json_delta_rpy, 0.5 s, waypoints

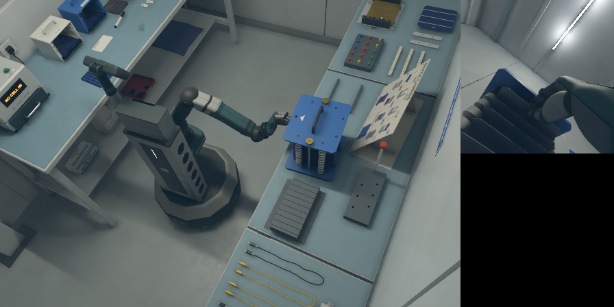R 84 -658 208, 2 -98 21, -2 21 98, 0, tips 15 42 124, 25 52 125, 6 53 125. Base. Camera -818 -994 1564, 42 33 -85, 40 -90 -16

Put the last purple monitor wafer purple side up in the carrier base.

{"arm": {"position": {"x": -0.4, "y": 2.0, "z": -0.7}, "rotation": {"roll": -5.1, "pitch": 0.6, "yaw": -0.8}, "grip": 0.11, "thumb": {"thumb_x": 0.0, "thumb_y": -7.8, "thumb_z": 0.2}, "index": {"index_x": 0.3, "index_y": 7.1, "index_z": 0.4}, "middle": {"middle_x": 0.3, "middle_y": 7.0, "middle_z": 0.4}}, "base": {"forward": 0.1, "left": 0.0, "turn_left": 0.0}}
